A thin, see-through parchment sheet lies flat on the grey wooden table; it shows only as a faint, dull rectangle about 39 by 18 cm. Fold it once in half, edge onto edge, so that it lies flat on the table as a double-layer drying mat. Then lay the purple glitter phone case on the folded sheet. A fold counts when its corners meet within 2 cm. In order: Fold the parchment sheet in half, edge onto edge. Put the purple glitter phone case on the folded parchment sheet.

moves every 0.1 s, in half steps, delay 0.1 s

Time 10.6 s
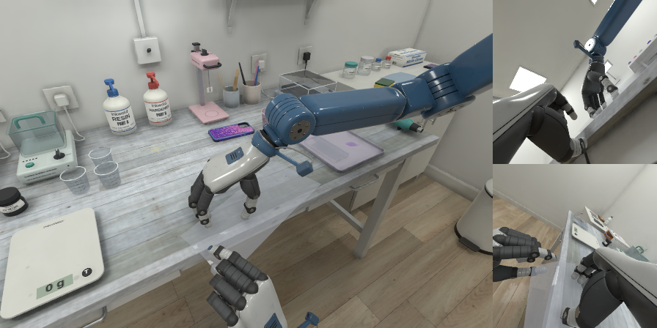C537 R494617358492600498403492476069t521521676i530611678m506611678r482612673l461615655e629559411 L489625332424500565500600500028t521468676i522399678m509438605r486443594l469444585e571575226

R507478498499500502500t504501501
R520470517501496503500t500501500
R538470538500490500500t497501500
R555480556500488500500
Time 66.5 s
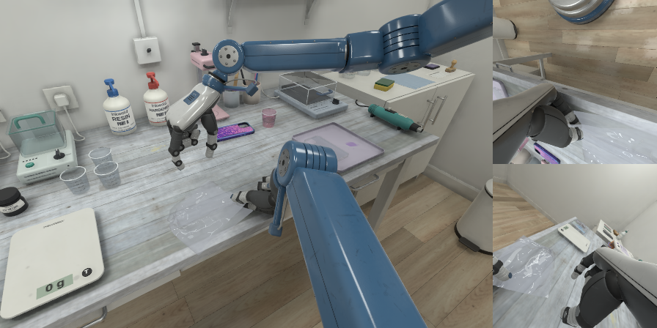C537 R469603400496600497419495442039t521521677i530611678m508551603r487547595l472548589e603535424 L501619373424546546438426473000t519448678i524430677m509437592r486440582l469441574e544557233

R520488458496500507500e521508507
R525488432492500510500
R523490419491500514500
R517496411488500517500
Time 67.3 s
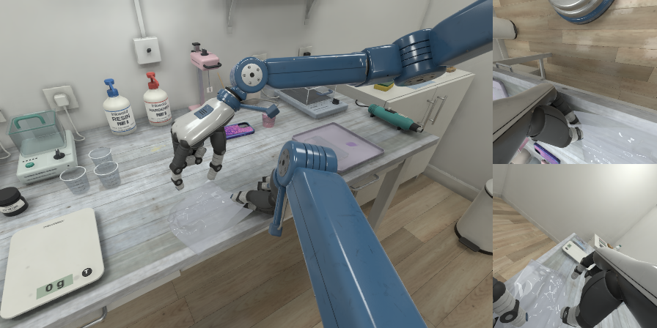C537 R474603375482597487421478443039t521521677i530611678m508551603r487547595l472548589e614543423 L501619373424546546438426473000t519448678i524430677m509437592r486440582l469441574e544558233

R501540492
R502534501
R501528503
R499514510
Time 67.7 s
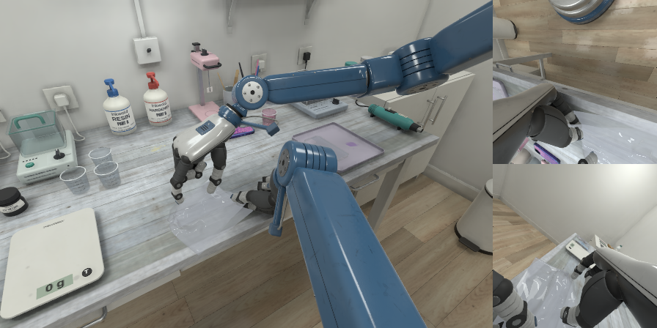C537 R473611373480597486421475444039t521521677i530611678m508551603r487547595l472548589e614547420 L501619373424546546438426473000t519448678i524430677m509437592r486440582l469441574e544558233

R499504516
R497494520
R497492520
R497490520
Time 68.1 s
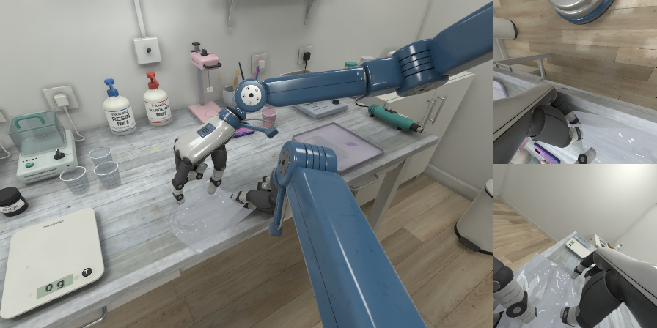C537 R473613376480597486421475444039t521521677i530611678m508551603r487547595l472548589e614547419 L501619373424546546438426473000t519448678i524430677m509437592r486440582l469441574e544558233

R497492520
R497496520
R498504518
R499510515
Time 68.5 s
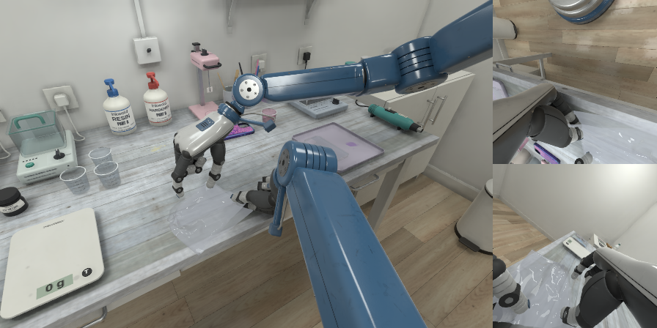C537 R472612381480597486421475444039t521521677i530611678m508551603r487547595l472548589e614546420 L501619373424546546438426473000t519448678i524430677m509437592r486440582l469441574e544558233

R499510510
R499512508
R500512506
R501510503
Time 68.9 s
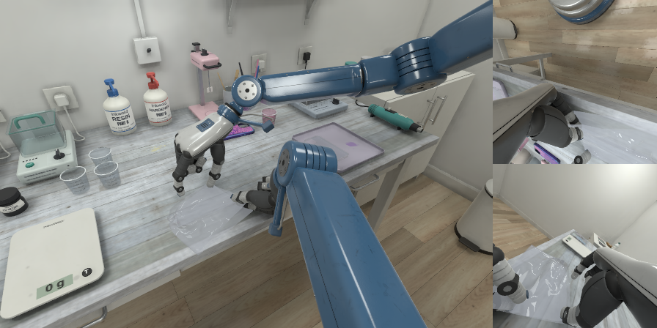C537 R471614384480597486421475444039t521521677i530611678m508551603r487547595l472548589e613547420 L501619373424546546438426473000t519448678i524430677m509437592r486440582l469441574e544558233

R502508501t500501499
Rt499500499
Rt498499499
Rt497498500
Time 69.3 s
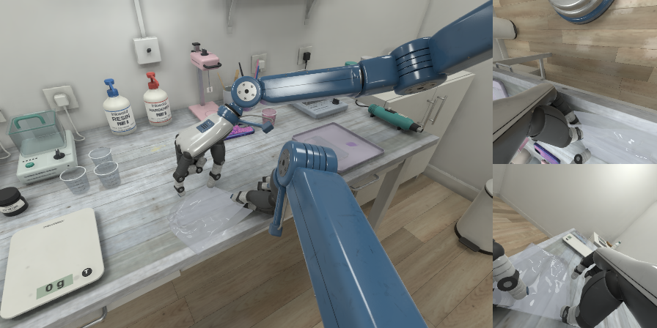C537 R471615385480597486421476444037t522523676i530611678m508551603r487547595l472548589e613547419 L502619373424546546438426473000t519448678i524430677m509437592r486440582l469441574e544558233

Rt496497501
R501502496t495496501
R501494498t495495501
R499484502t495495501
R491474514503498499500t498497501
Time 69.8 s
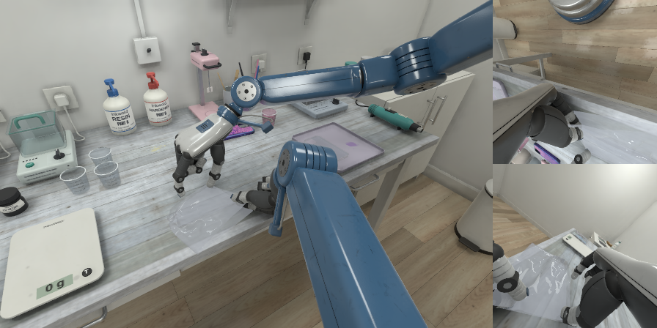C537 R471615384480597486421476444039t519521677i530611678m508551603r487547595l472548589e613546419 L501619373424546546438426473000t519448678i524430677m509437592r486440582l469441574e544558233

R483468524504500495500t502502500
R475474538505500491500t504504500
R473488544508500490500t504504499
R471494541507500492500
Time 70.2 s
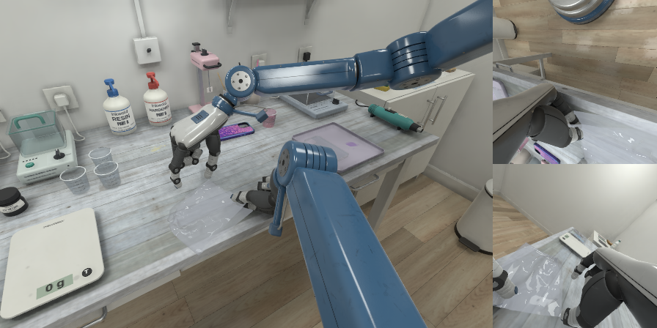C537 R468611389484598488420480443040t519520677i530611678m508551603r487547595l472548589e609543421 L501619373424546546438426473000t519448678i524430677m509437592r486440582l469441574e544558233

R479498531
R490498518503500497500
R498498506503500499500
R501496498
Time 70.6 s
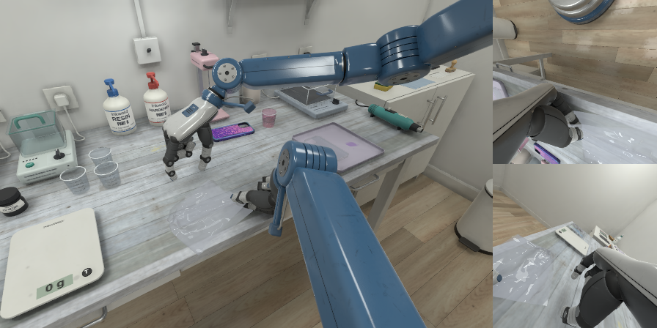C537 R464611397488599491420485443038t521522677i530611678m508551603r487547595l472548589e602540420 L501619373424546546438426473000t519448678i524430677m509437592r486440582l469441574e544558233

hold
hold
hold
R502480494499500504500
R506462487496500507500e511496510
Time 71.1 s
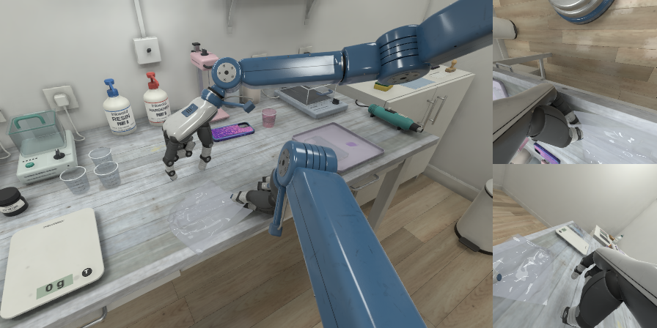C537 R464611397488599491420485443038t521522677i530611678m508551603r487547595l472548589e601540420 L501619373424546546438426473000t519448678i524430677m509437592r486440582l469441574e544558233

R512450470492500510500e525498515
R520456454492500512500
R522470440491500514500
R522488434492500512500
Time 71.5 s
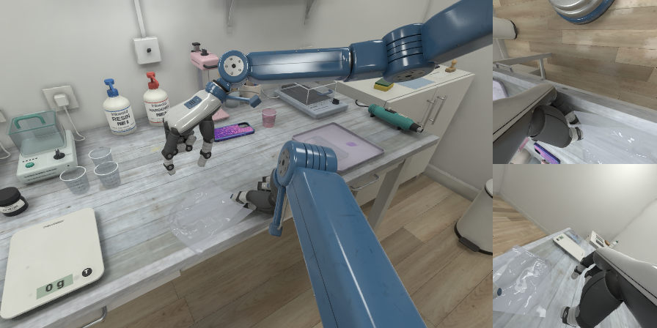C537 R465602391482597487421478443038t521522677i530611678m508551603r487547595l472548589e607540423 L501619373424546546438426473000t519448678i524430677m509437592r486440582l469441574e544558233

R523512432490498509500
R520528435491498508500
R517544451494500504500
R510550463
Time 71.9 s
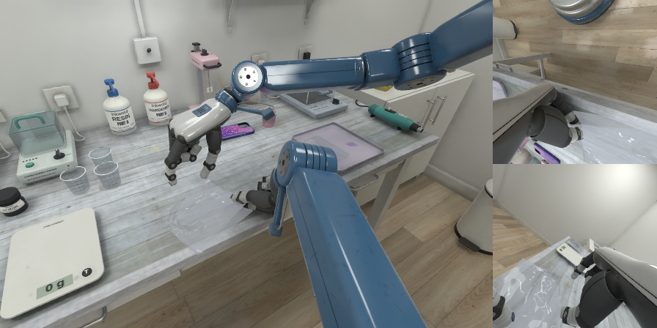C537 R469603379475595482423469444038t521522677i530611678m508551603r487547595l472548589e614545421 L501619373424546546438426473000t519448678i524430677m509437592r486440582l469441574e544558233

R506548481
R503534491
R501520503
R498506512
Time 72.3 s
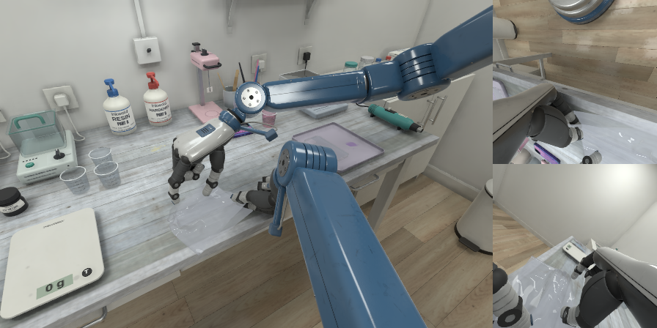C537 R470613374474595481423468445038t521522677i530611678m508551603r487547595l472548589e615550417 L501619373424546546438426473000t519448678i524430677m509437592r486440582l469441574e544558233

R497498520
R497496520
R500498519
R501498515
